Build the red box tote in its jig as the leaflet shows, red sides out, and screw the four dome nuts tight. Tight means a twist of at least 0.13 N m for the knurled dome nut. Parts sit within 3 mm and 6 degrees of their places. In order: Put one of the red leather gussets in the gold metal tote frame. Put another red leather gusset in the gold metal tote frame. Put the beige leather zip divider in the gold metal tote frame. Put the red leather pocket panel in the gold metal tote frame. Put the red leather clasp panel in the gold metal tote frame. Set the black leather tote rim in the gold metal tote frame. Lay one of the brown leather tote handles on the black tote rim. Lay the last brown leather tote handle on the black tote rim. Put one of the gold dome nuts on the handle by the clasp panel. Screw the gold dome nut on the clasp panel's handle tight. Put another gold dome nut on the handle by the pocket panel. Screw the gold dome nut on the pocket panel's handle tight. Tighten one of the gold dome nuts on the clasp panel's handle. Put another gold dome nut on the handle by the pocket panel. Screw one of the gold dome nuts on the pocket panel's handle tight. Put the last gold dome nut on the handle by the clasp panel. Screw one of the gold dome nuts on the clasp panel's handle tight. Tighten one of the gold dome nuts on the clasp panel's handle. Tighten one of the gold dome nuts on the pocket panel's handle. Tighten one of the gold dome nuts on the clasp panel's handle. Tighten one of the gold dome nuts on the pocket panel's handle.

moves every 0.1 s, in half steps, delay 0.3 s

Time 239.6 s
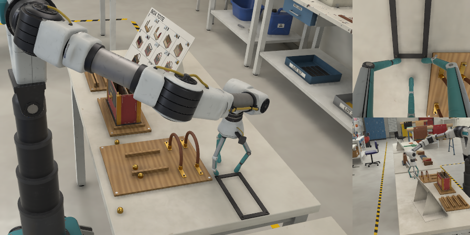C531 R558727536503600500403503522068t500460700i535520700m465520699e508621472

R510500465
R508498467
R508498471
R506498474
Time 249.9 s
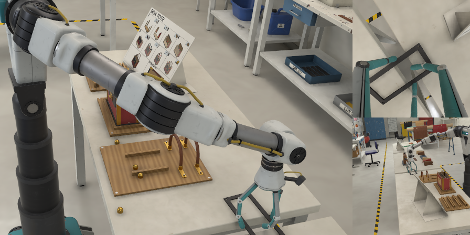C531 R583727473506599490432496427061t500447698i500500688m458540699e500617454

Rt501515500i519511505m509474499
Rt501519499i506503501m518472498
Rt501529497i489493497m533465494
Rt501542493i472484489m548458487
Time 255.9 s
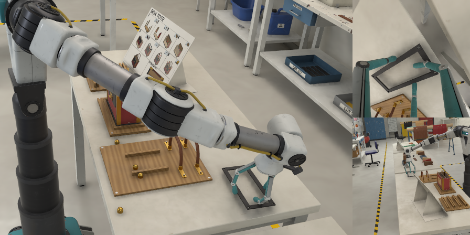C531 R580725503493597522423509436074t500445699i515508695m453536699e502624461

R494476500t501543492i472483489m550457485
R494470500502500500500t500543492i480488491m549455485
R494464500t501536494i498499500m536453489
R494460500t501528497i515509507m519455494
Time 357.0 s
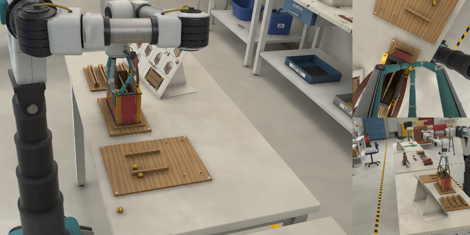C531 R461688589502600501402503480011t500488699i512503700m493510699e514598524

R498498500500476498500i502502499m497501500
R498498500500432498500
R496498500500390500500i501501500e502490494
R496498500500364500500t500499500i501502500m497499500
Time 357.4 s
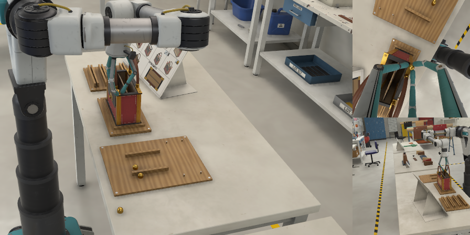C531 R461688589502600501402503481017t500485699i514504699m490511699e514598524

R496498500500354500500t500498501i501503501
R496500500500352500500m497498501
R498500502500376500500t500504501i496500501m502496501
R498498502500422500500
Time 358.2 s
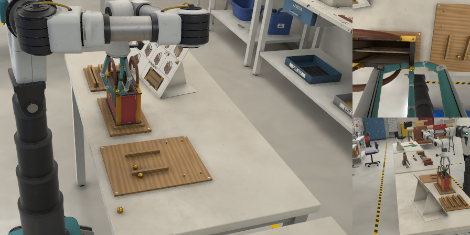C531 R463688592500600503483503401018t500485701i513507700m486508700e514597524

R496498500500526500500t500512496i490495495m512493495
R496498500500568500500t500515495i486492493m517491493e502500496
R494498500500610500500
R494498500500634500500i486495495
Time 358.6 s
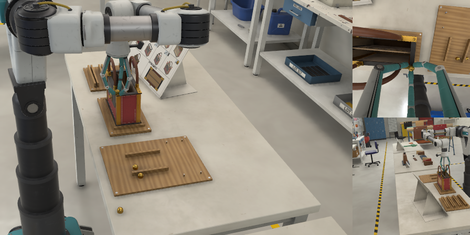C531 R463688592500600503485503401016t500485700i511506700m486508700e514596524

R494498500500642500500i484497494m514489494e502506496
R496498502500644500500t500510497i483499494m512487494
R496498502500620500500t500505499i491499498m506494498
R494496502500578500500t500499500i500499500m501500500
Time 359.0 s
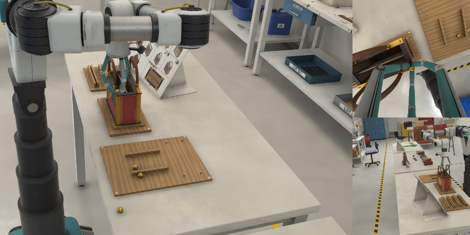C531 R463688590501600503434503425012t500489698i512502699m489509700e514597524

R494498504500538500500i501500500m499500500
R496498502500514500500t500499500i501501500m497500500
R496498502500506500500t500499500i501502500m496500500
Rt500499499i501502499m496501500
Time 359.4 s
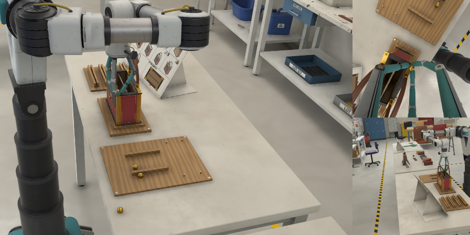C531 R461688589503600501403503477015t500487699i514502700m490511700e514598524

R496498500500478500500t500498499i501502499m496501500
R498498500500432500500m498501500
R498498500500390500500e502490496
R498498500500364498500i501502501m500499500
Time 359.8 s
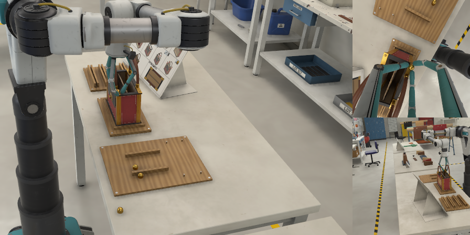C531 R461688589502600501402503481020t500485699i515503699m486511700e514598524

R498498502500354498500t500499501i500503501m500498500
R498500502500352498500t500498501i500504501
R498500502500376500500t500502501i494500500m504496500
R498498500500420500500t500504500
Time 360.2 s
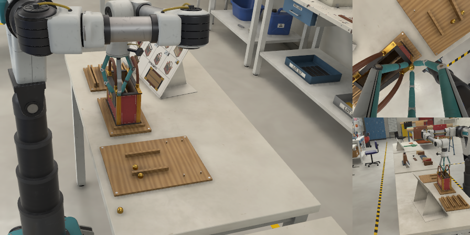C531 R462688590502600502428503430022t500484698i516505699m484512700e514597524

Ri495498500m504497500
R496498500500490500500t500500499i500500499m501499500
Rt500505499i495497498m506496498
Rt500509497i490494496m512493495
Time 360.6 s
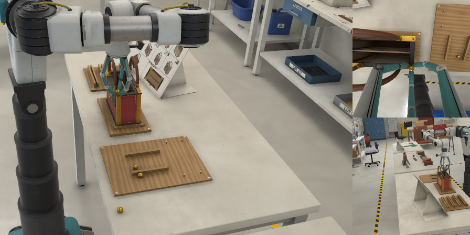C531 R463688592500600503484503401018t500484700i512507700m486508700e514596524

R496498500500526500500t500513496i486492495m515491494
R494498500500568500500m515492494e502500496
R494498500500608500500
R494498502500634500500t500508497i487495495m515491494
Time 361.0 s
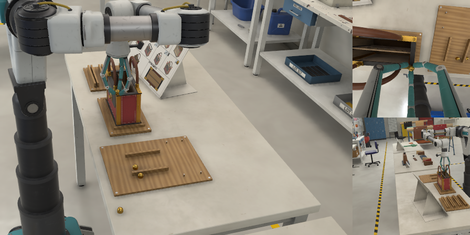C531 R463688592500600503485503401015t500485699i510506699m487507700e514596524

R496498502500642500500i484497495m513489495
R496498502500646500500i484498495m511489495
R496498502500622500500t500504499i492499498m506494498e502504494
R496498504500580500500t500501500i500499500m500501500
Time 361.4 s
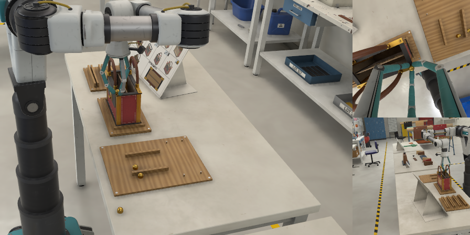C531 R463688590502600502434503425012t500488698i512502699m489509699e514597524

R496498504t500499500i501500500m499500500
R496498502500514500500i501501500m497500500
R498498502500506500500t500498500i500502500m496500500
Ri500502500
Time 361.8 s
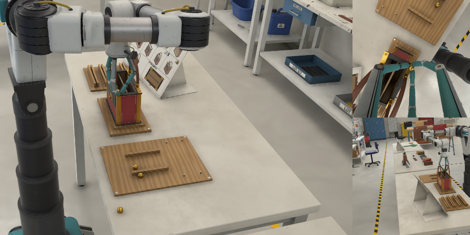C531 R461688589502600501403503477015t500487699i514502699m490510699e514598524

R498498502500478500500m497500500
R498498500500432498500i500502499
R498498500500390498500t500501499i500501499
R496498500500364500500
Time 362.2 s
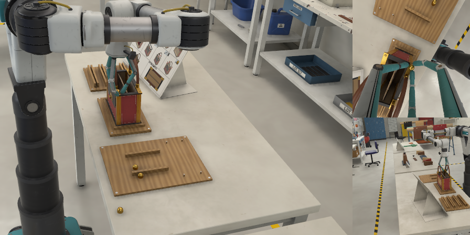C531 R461688589502600501402502481020t500485699i515504700m487511700e514598524

R496498502500356500500m501500500
R496498502500352500500t500498501i501502501m500499500
R498498500500376500500i501503501
R496498500500420500500t500497502i501503501m499499500
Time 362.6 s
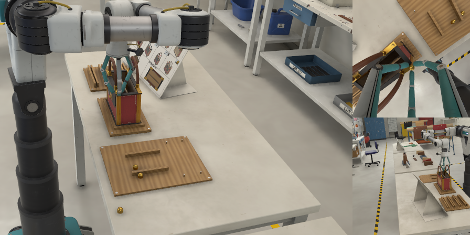C531 R462688590502600502428503430020t500486698i515505699m485511700e514597524

R496500500500462500500t500498501i500502500m499499500
hold
Rt500498500i500501500
hold
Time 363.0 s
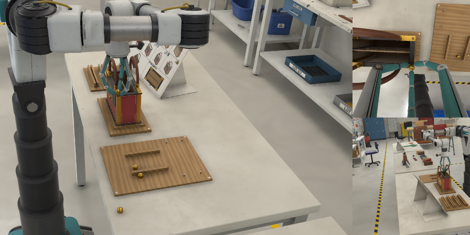C531 R463688592500600503484503401022t500483699i516508700m485510700e514597524

Rt500502500i497499500m502498500
Rt500503501i496498500m504497500
Ri496498500
R498502500500502500500t500504500i499500500m505498500e500494498
Rt500506500m501500500
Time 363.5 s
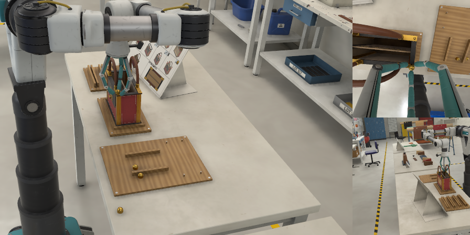C531 R463688592500600503486503401021t500483699i514508699m485508700e514597524

hold
R498502498498510500500t500505500
R498502498498546500500t500502499i495497498m506497498
R498502498498588500500t500506497i490494496m511493496
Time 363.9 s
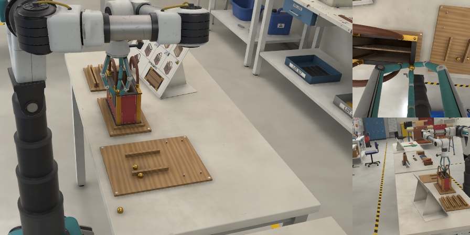C531 R463688592500600504486504401015t500488700i514508700m487507700e514596524

R498502498498622500500t500510496i484491494m515491494
R498502500500638500500i484493494e502508496
R498500500500642500500
R496500500500636500500t500508497i489496496m510494496
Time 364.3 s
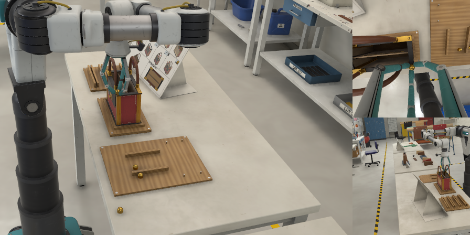C531 R463688591500600503460503409013t500489699i513506699m489506699e514596524

R496498500500600500500t500503499i496499499m503497499
R496500500t500499500i500501500m499498500
Rt500499500i501502500m497497500
R496500502500508500500t500499500i501502500m496497500
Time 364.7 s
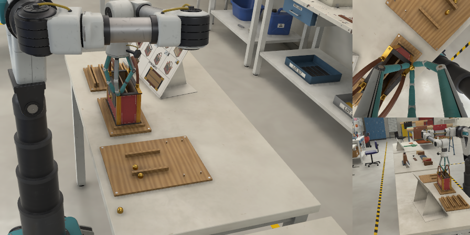C531 R462688589502600502407503462013t500488699i513505699m491509699e515598524

Rt500499500i502502500m496498500
R498498502500496500500t500498500i503502500m495498500
R498498502500456498500i501501500m495498500
R498498502500412498500m495497500
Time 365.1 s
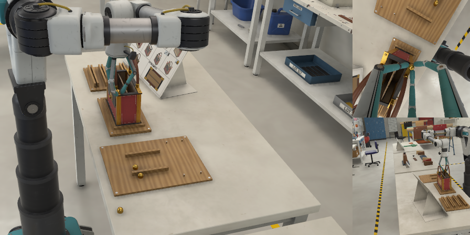C531 R461688589502600502402503478018t500486699i515507699m489510700e515598524

R498498502500376498500e500488500
R498498500498360500500t500499500m499500500
R496498500498356500500m501501500
R496500500498362500500t500503500i498500500m504500500
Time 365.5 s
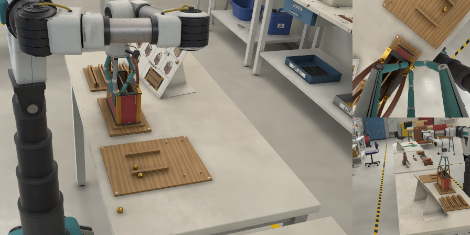C531 R462688590502600502412503453022t500484699i516508699m483508700e514598524

R496500500500400500500t500505500i496499500m505498500
R498498500i496499500m505498500
Rt500499500i496498500m505498500
Ri496498500m501500499
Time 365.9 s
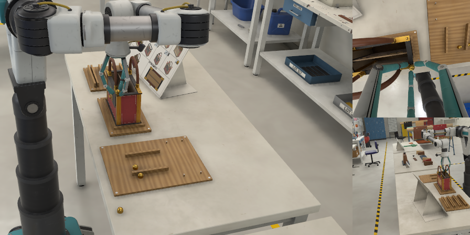C531 R463688592500600502471502404020t500485699i515508699m485508700e514597525

R496498500500500500500i496498500
R496498502500508500500t500504499i498499499m506498498
R496498502500546500500t500508498i493496497m511495497
R496498502500588500500t500512496i488494494m516491494e500500498
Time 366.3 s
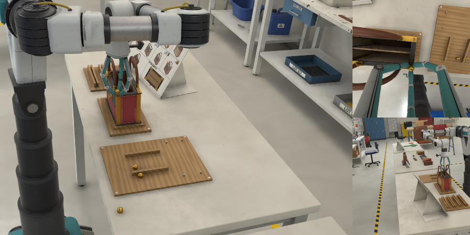C531 R463688592500600503486503401018t500484700i511506700m485507700e514597524

R496498500500622500500t500512496i486493494m516491494
R496498502500636500500i485494495m515490494
R496498502500640500500t500505499i489498497m509491497
R496498502500634500500t500504499i491499497m507493497
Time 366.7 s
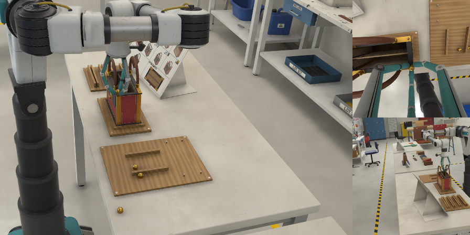C531 R463688591500600503459503409013t500488699i512504699m489508699e514597524

R496498502500600500500t500501500i496499499m502497499
Rt500500499i500500499m499500500
R496498502500524498500t500499500i501501500m498500500
Rt500499500i501502500m497500500
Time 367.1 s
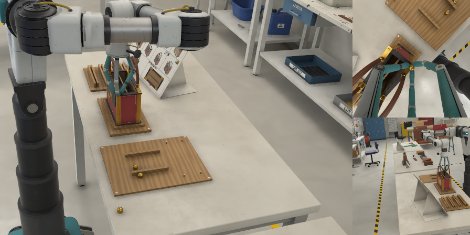C531 R462688589502600502407502462013t500487699i513504699m490509700e515598524

Rt500498500i501502500m497500500
R498498500500494500500i501502500m497500500
R498498500500456500500m497500500e502490494
R498498500500412500500m499500500
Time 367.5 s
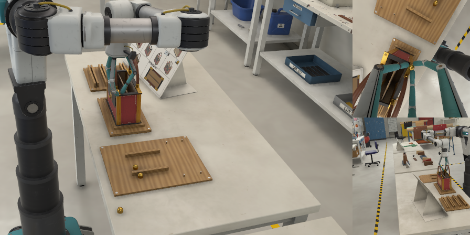C531 R461688589503600501402503478018t500486699i515504699m489511700e514599524

R498498500500376500500t500499500i500502500m499500500
R496500500500360500500t500498500i500503500m499499500
R496500500500356500500t500498501
R496500500500362498500t500501501i497500500m502497500e500490500
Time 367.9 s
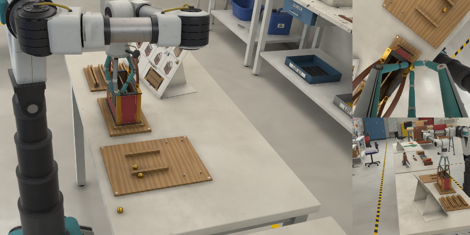C531 R462688589502600502412503453021t500484699i516506699m486511700e514598524

R496498502500400498500t500504501i496499501m504496500
Rt500505500i496498500
Rt500501500i496498500m504497500
Ri495497499m501499499
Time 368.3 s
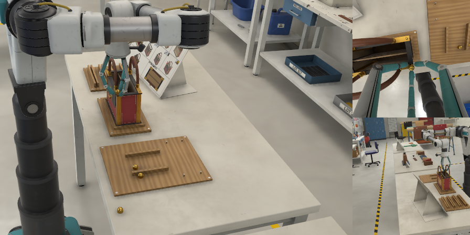C531 R463688591500600503471503404020t500483700i514508699m486509700e514597524

Ri499500500
R496500500500510500500t500506498i495497498m508496497
R496500500500546500500t500511497i490494496m513493496
R496498500500588502500t500514496i486492494m517491494
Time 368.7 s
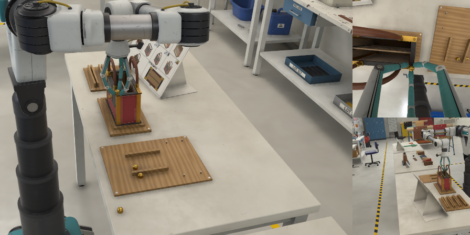C531 R463688592500600503486503401017t500484700i511506700m486508700e514596525

R496498500500620502500t500512496e501508492
R496498500500636500500i485495494m515490494
R496498500500642500500t500508497i485499495m512489495
R494498500500636500500t500509497i483499495m513487494
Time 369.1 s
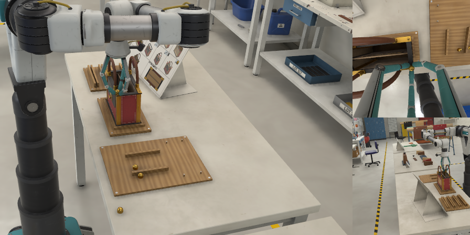C531 R463688591501600503459503409012t500489699i512503699m489508700e514596524

R496498502500598500500m512487494
R496498502500556500500i484500495
Rm510486495
hold
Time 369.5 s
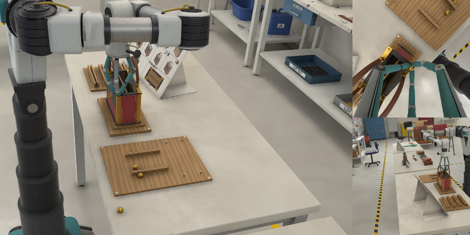C531 R462688589502600502407503463010t500489699i511502699m491509699e515598524

Rm508484494
hold
Rt500505499i493499498m504492498
Rt500501500i500499500m500500501
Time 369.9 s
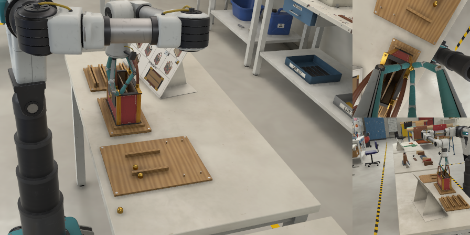C531 R461688588502600501403503478010t500489699i510504699m491509699e515599524

Rt500499500i501500500m499501500
Rt500499500i501501500m498501500
R498498504500502500500t500498500i501502500m497501500
Rt500497500i501502500m497501500
R496498502500478500500t500496500i502502500m497502500
R496500500500434500500t500498499i502502499e502490496
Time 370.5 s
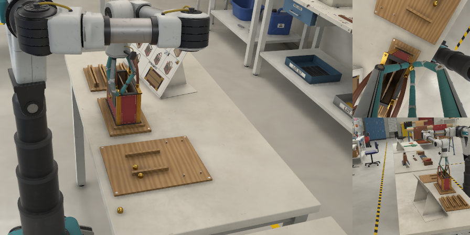C531 R461688589503600501403503478014t500487699i512504699m491510699e514599524

R496500500500392498500i501501500
R498498500500366498500t500499500i501501500m498499500
R496498500500356500500i501502501m498498500
R498498500500354500500m498497500
